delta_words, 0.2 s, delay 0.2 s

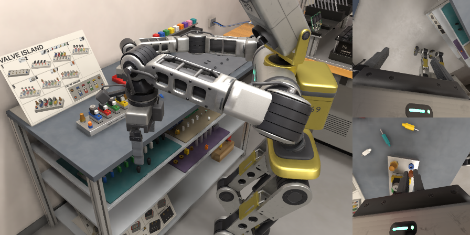R -187 717 1176, 0 100 0, 94 0 -35, 13. L -71 488 574, 0 100 0, 16 0 99, 110. Base. Camera 805, 0 59 81, 100 -1 0

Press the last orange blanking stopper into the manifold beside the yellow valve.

R right 1 down 18 tipaway 0 close 4 L right 0 B500500500
